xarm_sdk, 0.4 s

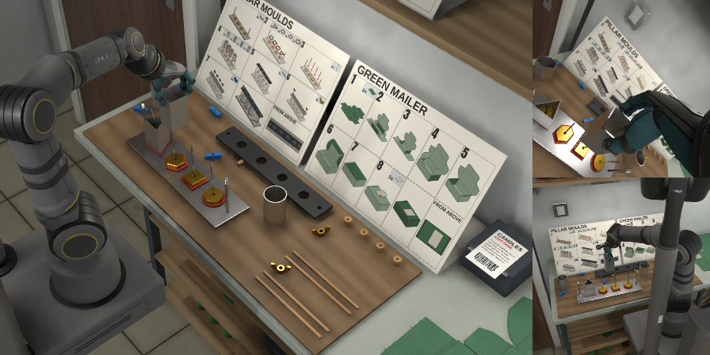R 415 181 262, 0 1 -100, 100 -5 0, 41, tips 13 11 105, 20 65 105, 6 65 105. Base. Camera -308 -939 1349, 47 53 -71, 75 -66 1
arm.set_servo_cartesian([414.6, 181.2, 261.9, -179.8, -0.5, 87.0])
arm.set_gripper_position(437)
arm.move_thumb(12.6, 11.1, 104.6)
arm.move_index(20.4, 64.9, 105.3)
arm.move_middle(5.9, 65.4, 105.2)
base.move(0.0, 0.0, 0.0)

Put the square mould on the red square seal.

arm.set_servo_cartesian([428.3, 142.9, 170.1, -180.0, -0.3, 87.2])
arm.set_gripper_position(284)
arm.move_thumb(13.7, 22.3, 103.5)
arm.move_index(19.8, 59.0, 104.7)
arm.move_middle(5.7, 59.9, 104.1)
